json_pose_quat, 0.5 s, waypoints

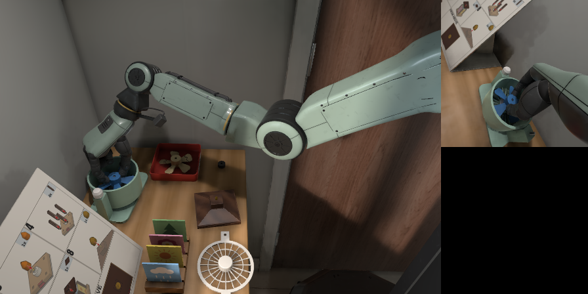R 765 -162 833, 3 3 -100, 82 57 4, 12, tips 19 33 149, 21 76 150, 8 53 81, -13 50 71. Base. Camera 468 411 1426, 3 -76 -65, -100 -4 0
{"arm": {"position": [0.765, -0.162, 0.833], "rotation": [0.006, 0.461, 0.887, 0.019], "gripper": 0.012, "thumb": [0.019, 0.033, 0.149], "index": [0.021, 0.076, 0.150], "middle": [0.008, 0.053, 0.081], "ring": [-0.013, 0.050, 0.071]}, "base": [0.000, 0.000, 0.000]}

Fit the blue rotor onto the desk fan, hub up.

{"arm": {"position": [0.764, -0.162, 0.825], "gripper": 0.000, "thumb": [0.020, 0.038, 0.148], "index": [0.022, 0.070, 0.149], "middle": [0.008, 0.053, 0.080]}}
